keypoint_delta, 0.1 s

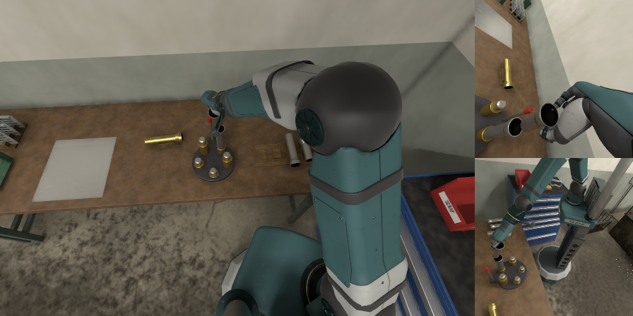R -75 601 523, 11 94 32, -72 -14 68, 24, tips 15 21 124, 15 75 125, 7 45 63. Base. Camera 1737, 0 88 48, 100 0 0

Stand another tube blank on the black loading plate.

R487508501466504495492506478t501511498i501489498m500500501 B500500500
